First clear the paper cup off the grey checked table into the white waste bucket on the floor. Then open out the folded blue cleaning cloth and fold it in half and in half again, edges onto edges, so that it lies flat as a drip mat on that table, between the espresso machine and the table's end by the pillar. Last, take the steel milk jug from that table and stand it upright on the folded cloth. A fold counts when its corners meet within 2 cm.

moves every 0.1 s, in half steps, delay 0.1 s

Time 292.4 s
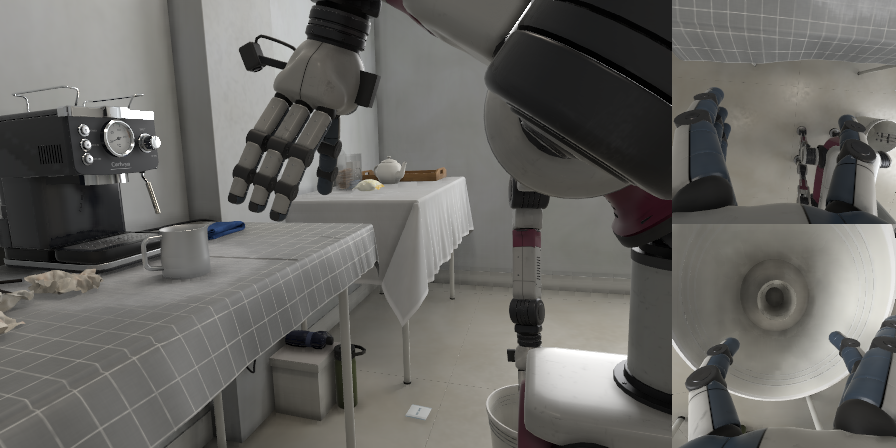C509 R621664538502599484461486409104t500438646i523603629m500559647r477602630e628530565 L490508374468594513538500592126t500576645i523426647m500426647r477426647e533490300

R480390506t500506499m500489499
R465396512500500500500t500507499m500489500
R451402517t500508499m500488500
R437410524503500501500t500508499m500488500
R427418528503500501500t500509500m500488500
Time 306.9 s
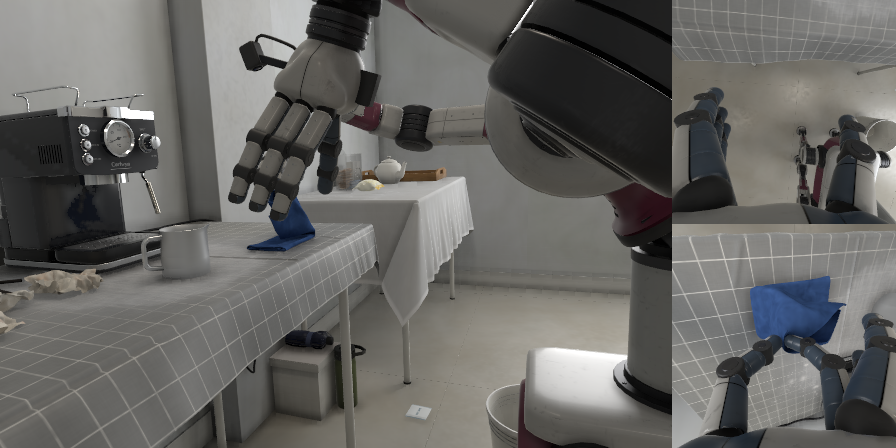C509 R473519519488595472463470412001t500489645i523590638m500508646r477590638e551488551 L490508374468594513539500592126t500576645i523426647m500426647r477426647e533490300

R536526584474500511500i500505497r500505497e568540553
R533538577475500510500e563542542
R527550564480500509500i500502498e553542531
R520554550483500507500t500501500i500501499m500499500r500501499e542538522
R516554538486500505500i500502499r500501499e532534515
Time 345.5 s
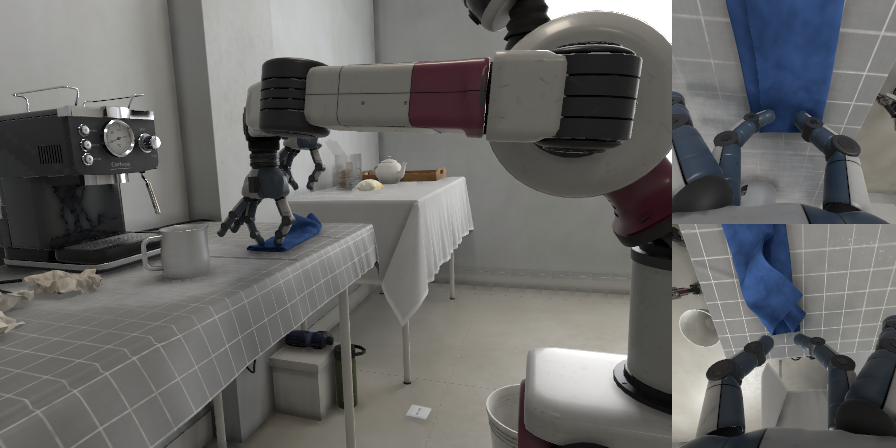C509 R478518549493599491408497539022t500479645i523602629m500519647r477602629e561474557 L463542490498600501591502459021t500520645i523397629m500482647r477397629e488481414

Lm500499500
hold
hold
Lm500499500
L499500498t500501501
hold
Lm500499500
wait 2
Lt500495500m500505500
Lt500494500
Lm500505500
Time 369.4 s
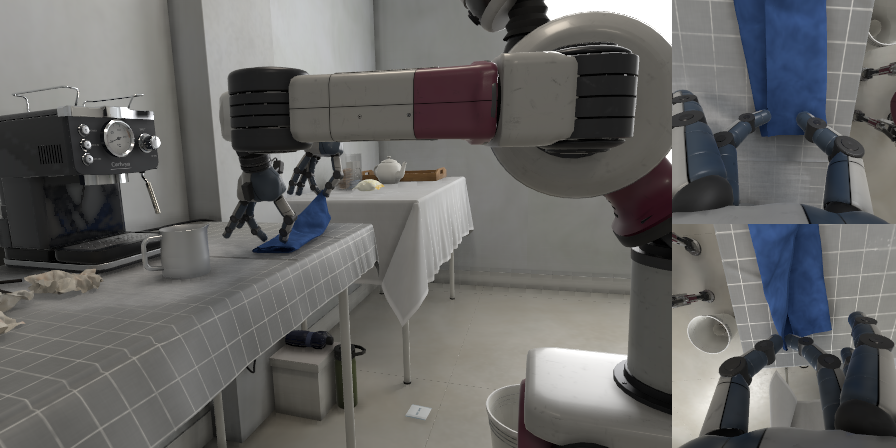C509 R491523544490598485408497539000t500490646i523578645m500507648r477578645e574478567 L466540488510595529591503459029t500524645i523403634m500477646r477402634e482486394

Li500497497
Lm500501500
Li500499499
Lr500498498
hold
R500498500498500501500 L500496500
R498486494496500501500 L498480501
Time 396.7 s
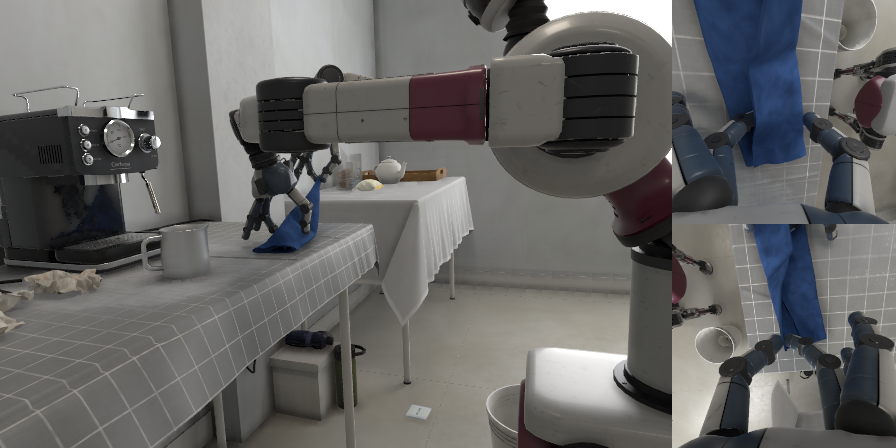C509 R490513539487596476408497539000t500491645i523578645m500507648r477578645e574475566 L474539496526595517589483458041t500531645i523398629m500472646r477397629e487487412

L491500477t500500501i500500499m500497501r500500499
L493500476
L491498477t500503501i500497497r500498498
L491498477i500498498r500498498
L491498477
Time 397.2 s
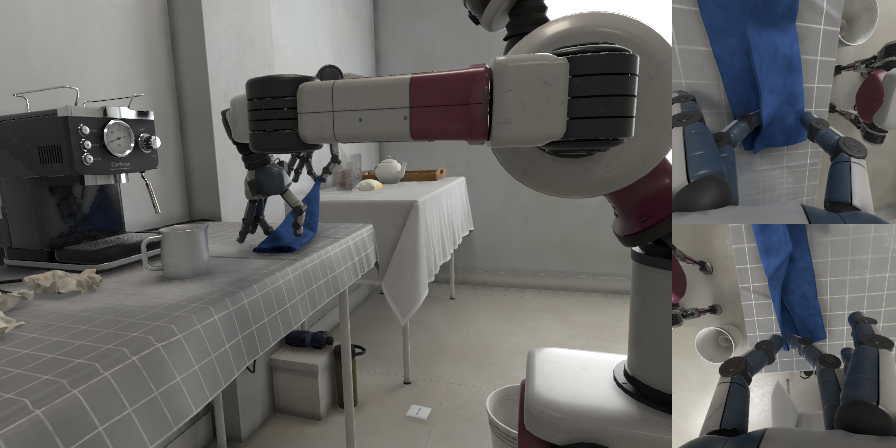C509 R490513539487596476408497539000t500491645i523578645m500507648r477578645e574475566 L472539490526595517589483458036t500528645i523401633m500474646r477401632e485487406

L493498476
L491498477
L493498478i500498498r500497498
L495500486
Rm500460471 Lr500496496
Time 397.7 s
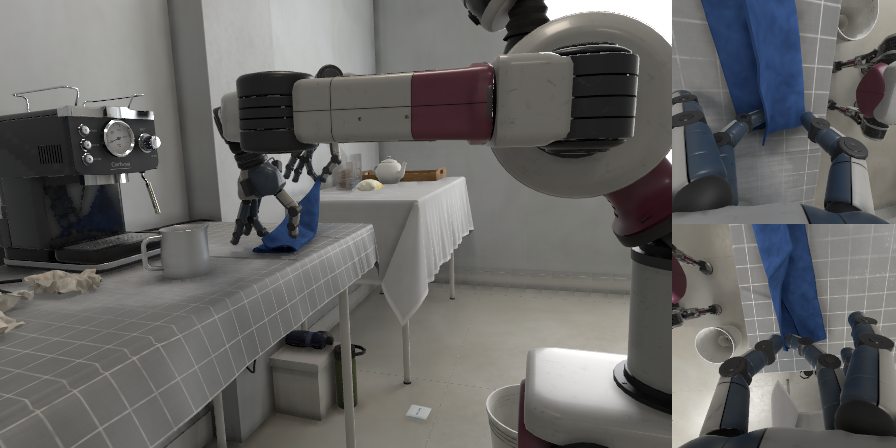C509 R490513539487596476408497539000t500491645i523578645m500507648r477578645e574475566 L470539484526595517589483458038t500529645i523403634m500473646r477401633e483487400

hold
hold
hold
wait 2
Li500496497
hold
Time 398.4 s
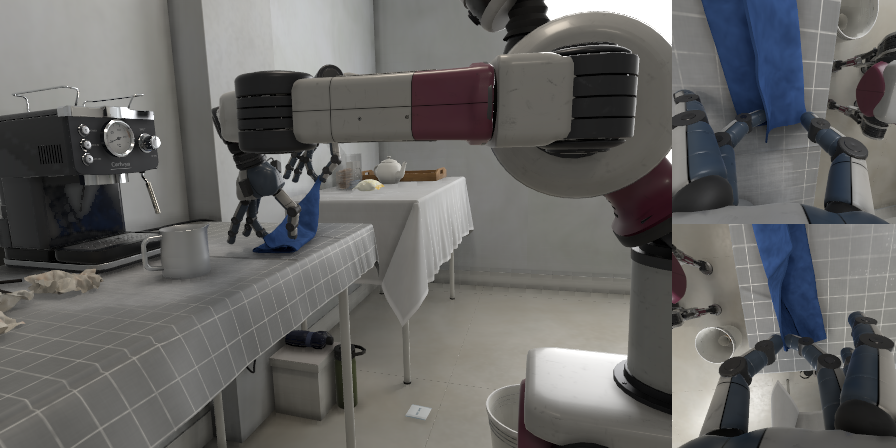C509 R490513539487596476408497539000t500491645i523578645m500507648r477578645e574475566 L470539483526595517589483458038t500529645i523404635m500473646r477397629e483487400

Li500496496
Li500496496
Li500496496
Li500498498
hold
Lt500497500i500495495m500502500
L497500499t500494500m500505500
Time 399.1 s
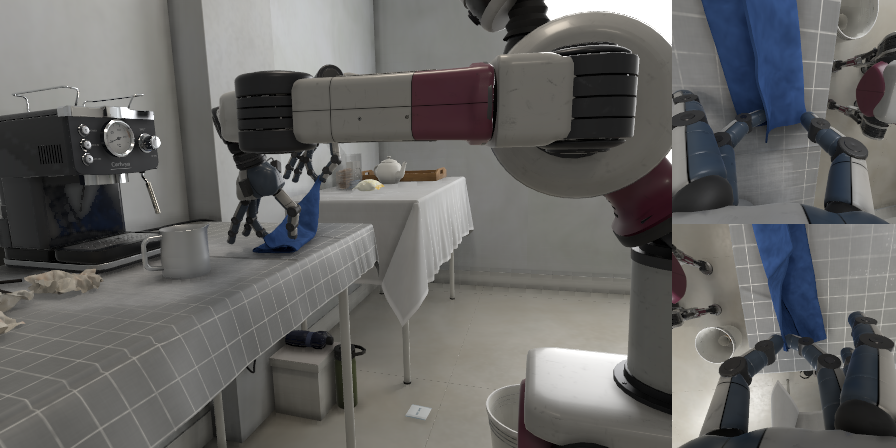C509 R490513539487596476408497539000t500491645i523578645m500507648r477578645e574475566 L470539483526595517589483458038t500529645i523404635m500473646r477397629e483487400

L493502497501500502500
L492504496502498503500t500494500m500505500
L492504496t500494500m500505500
L492504496499500503500t500494500
L492504496499500503500t500494500m500505500
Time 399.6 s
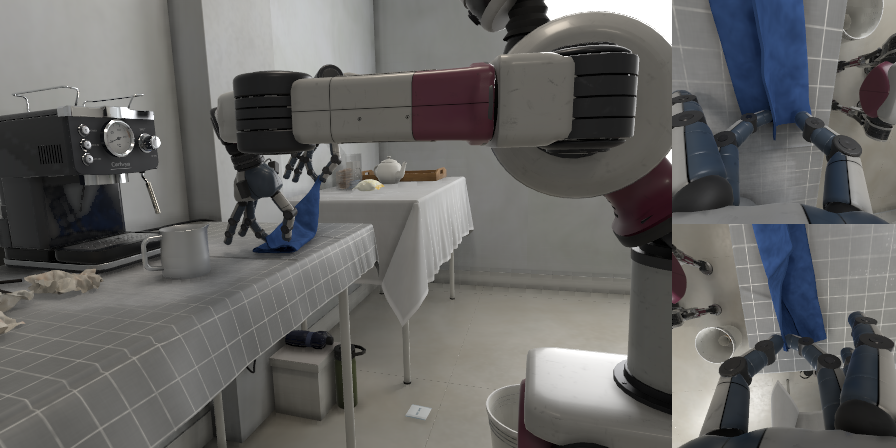C509 R490513539487596476408497539000t500491645i523578645m500507648r477578645e574475566 L468539483524595518590485458023t500521645i523402633m500480646r477397629e483487398

L492502498502498503500t500494500m500505500
L493502500t500494500
L495502503501500502500t500494500m500505500
L495502503501500504500t500494500m500505500
L495500503t500494500m500505500
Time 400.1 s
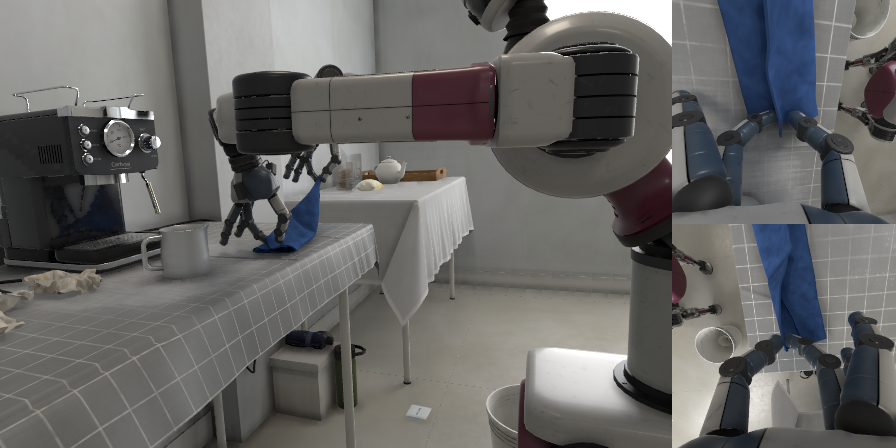C509 R490513539487596476408497539000t500491645i523578645m500507648r477578645e574475566 L466540483522596519590487458009t500513645i523402633m500486646r477397629e482487398

L494500502t500494500m500505500
L495500503501500502500t500494500m500505500
L497500502502498503500t500494500m500505500
L497500499502498503500t500493499m500506499
Lt500495498m500506498
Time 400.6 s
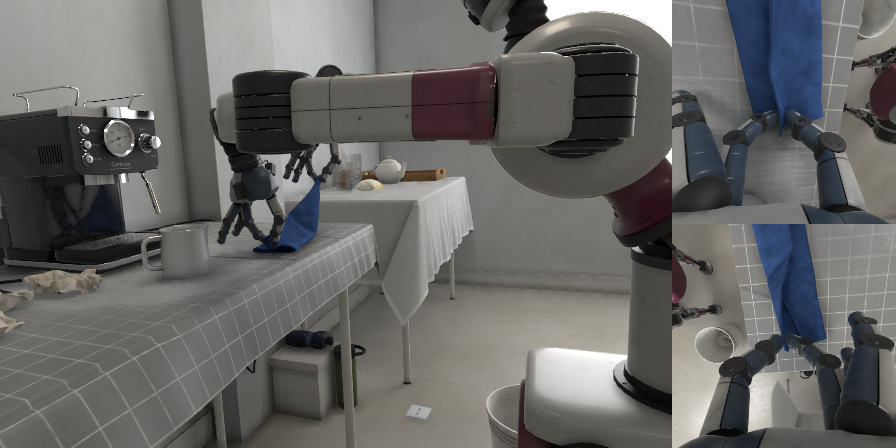C509 R490513539487596476408497539000t500491645i523578645m500507648r477578645e574475566 L465540483519596520591490459001t500508647i523402633m500489648r477397629e482487398

L500500500501500502500t500484492i500497498m500522489r500503503
Lt500476485i500501500m500535478r500505505
L500500500t500471482i500504503m500541472r500506505
Lt500472482i500506505m500540473r500506505
Li500507505r500506505
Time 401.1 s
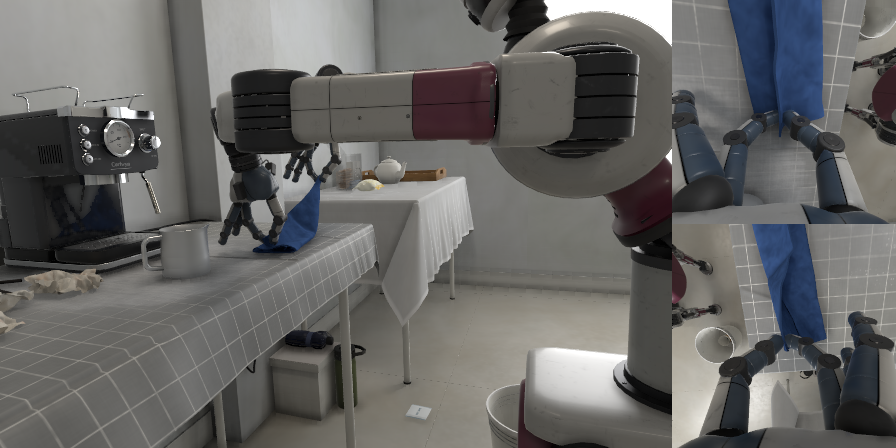C509 R490513539487596476408497539000t500491645i523578645m500507648r477578645e574475566 L465540483518596521591492459000t500506646i523403634m500490647r477401633e482487397

Li500507505r500507505
Li500506504
Li500506504r500505504
Lr500506504
hold
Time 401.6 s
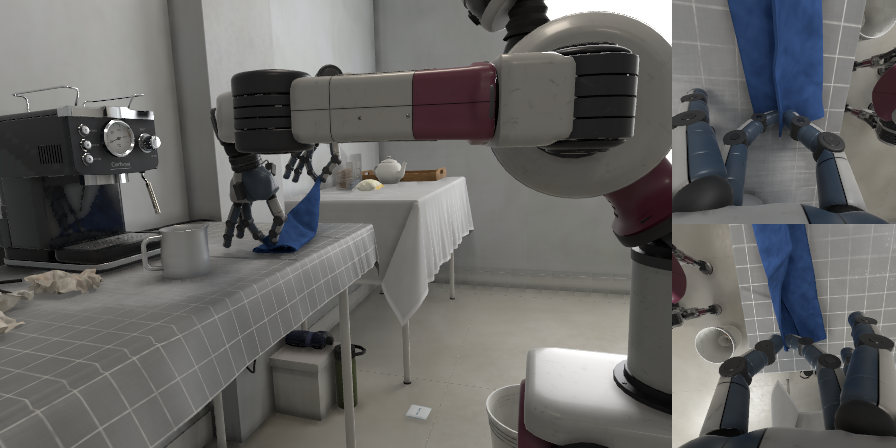C509 R490513539487596476408497539000t500491645i523578645m500507648r477578645e574475566 L465540483518596521591492459000t500506646i523413641m500490647r477410639e482487397

L500496500501500502500r500503501
L504482499503498508500
L508468497505496514500r500501500
L509458496505496514500r500505502
L508454494504496509500r500506503
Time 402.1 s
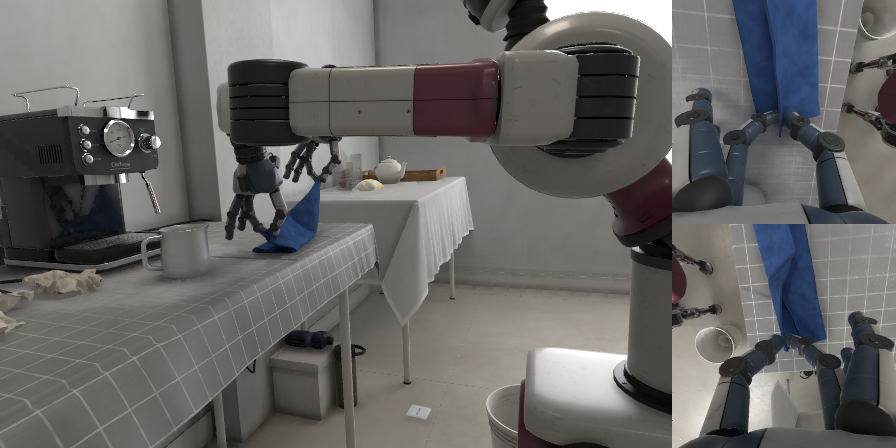C509 R490513539487596476408497539000t500491645i523578645m500507648r477578645e574475566 L466536483511597523592499461000t500506646i523415642m500490647r477415642e482484394

L504452495503498505500r500506503
L502456496r500504502
L502474499
hold
L500500500
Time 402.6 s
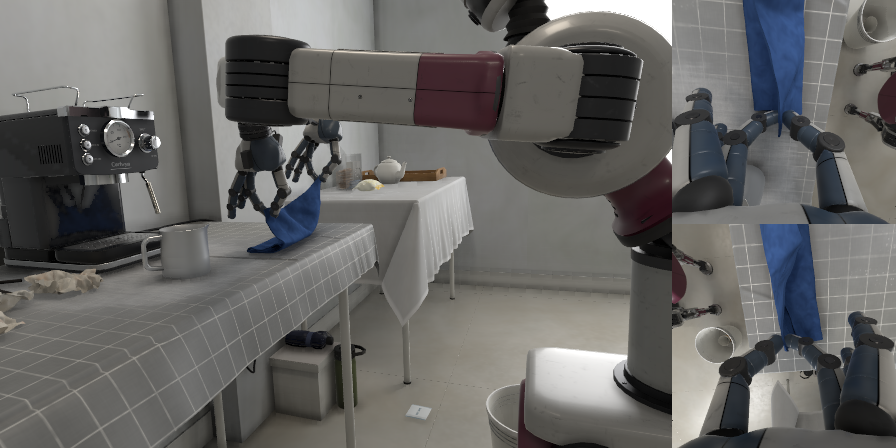C509 R490513539487596476408497539000t500491645i523578645m500507648r477578645e574475566 L467526482508597525592503462000t500506646i523415642m500490647r477422645e482478391

hold
hold
R507478510498500508500 L502470503501500504500
R516458520497500517500e537500518 L505440507503500508500
R526442524496500519500 L511416509505500511500
R527442518498498518500 L515414507506500513500
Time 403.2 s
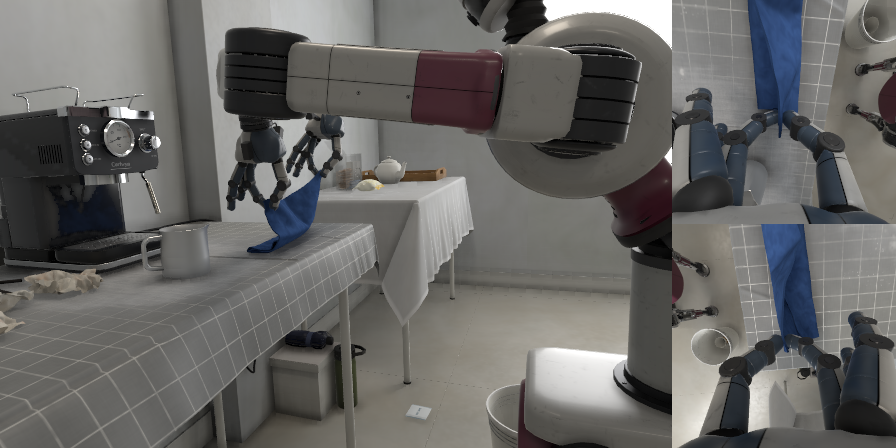C509 R490511540483595475408494539000t500491645i523578645m500507648r477578645e578474568 L467522483506597525592504462000t500506646i523415642m500490647r477422645e482475391

R528438512500498517500 L518416505506500513500
R534436511499498516500 L524414503505500514500
R538436506499500516500 L532414500506500515500
R537438504500500514500e541496511 L538418498506500515500
R536438502502498513500 L538420498507500514500
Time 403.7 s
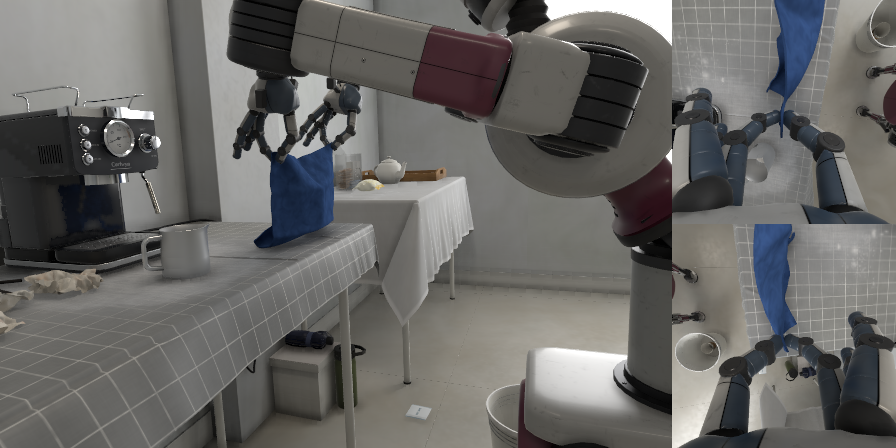C509 R499493544466590473410478539000t500491645i523578645m500507648r477578645e590471572 L472497484493595531591519462000t500506646i523415642m500490647r477422645e485462390

R534442503502498513500 L539422500507500514500
R531448503501500512500 L535430498505500514500
R526456502500500510500 L528442498504500509500t500473483
R513476501 L514468500503500505500
R503492501
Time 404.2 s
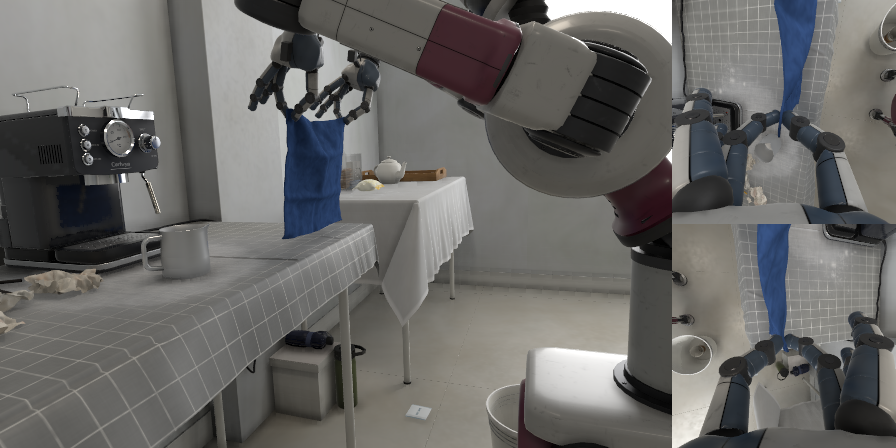C509 R507478545456586474413467538000t500491645i523578645m500507648r477578645e599469574 L481478484481591536588532464000t500505645i523415642m500490647r477422645e490451388

hold
hold
hold
hold
hold
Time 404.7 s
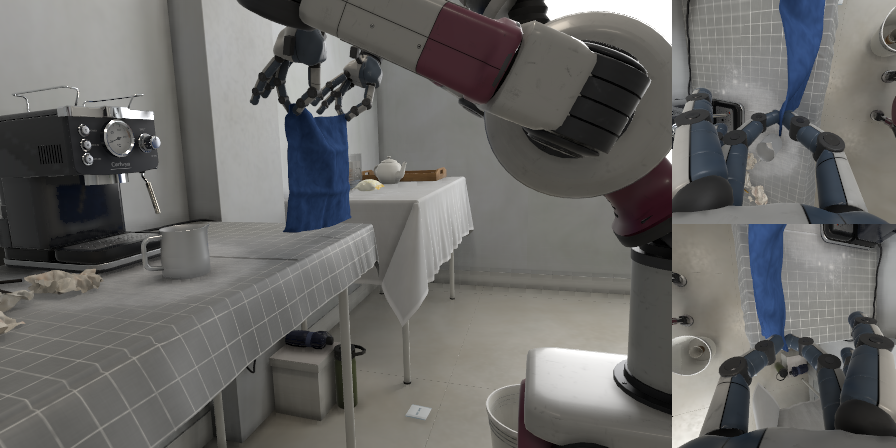C509 R508477545456586474414467538000t500491645i523578645m500507648r477578645e599469574 L482477484480591537587533464000t500505645i523415642m500490647r477422645e490451388

hold
hold
hold
hold
hold
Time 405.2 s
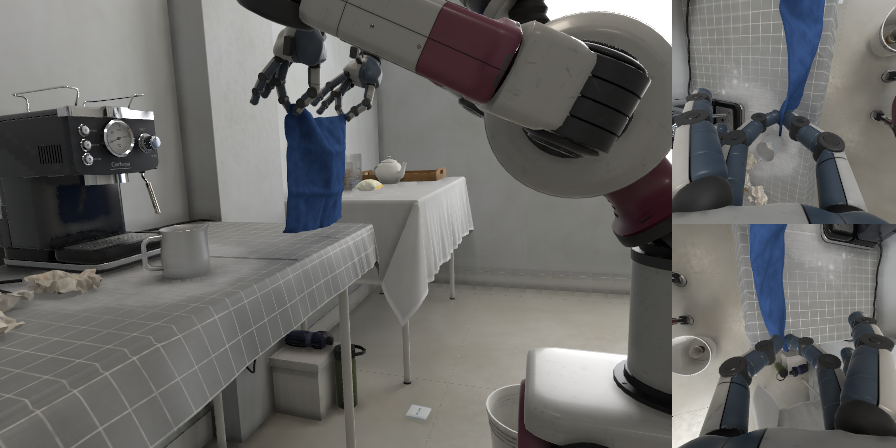C509 R508477545456586474414467538000t500491645i523578645m500507648r477578645e599469574 L482477484480591537587533464000t500505645i523415642m500490647r477422645e490451388

hold
hold
hold
hold
hold
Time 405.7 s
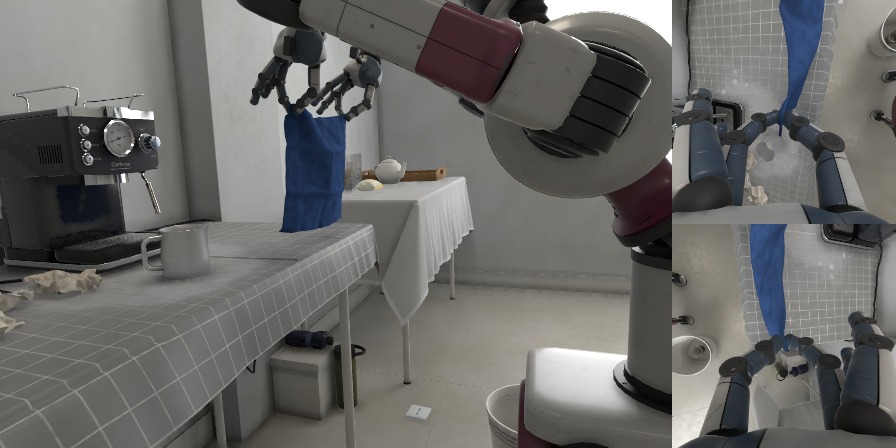C509 R508477545456586474414467538000t500491645i523578645m500507648r477578645e599469574 L482477484480591537587533464000t500505645i523415642m500490647r477422645e490451388

hold
hold
hold
hold
hold
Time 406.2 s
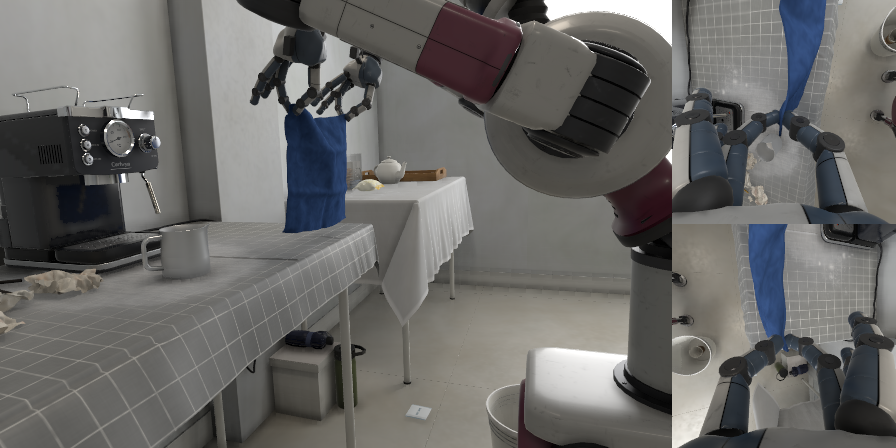C509 R508477545456586474414467538000t500491645i523578645m500507648r477578645e599469574 L482477484480591537587533464000t500505645i523415642m500490647r477422645e490451388

hold
hold
hold
hold
hold
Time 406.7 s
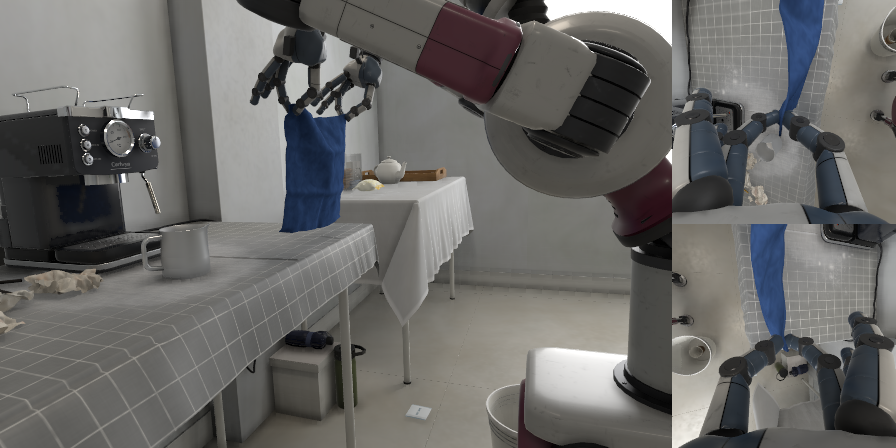C509 R508477545456586474414467538000t500491645i523578645m500507648r477578645e599469574 L482477484480591537587533464000t500505645i523415642m500490647r477422645e490451388

hold
hold
hold
hold
hold
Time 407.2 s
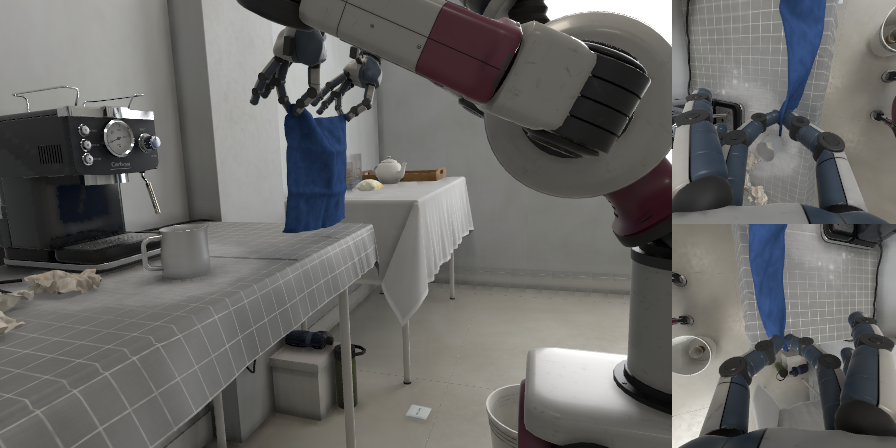C509 R508477545456586474414467538000t500491645i523578645m500507648r477578645e599469574 L482477484480591537587533464000t500505645i523415642m500490647r477422645e490451388

hold
hold
hold
hold
hold
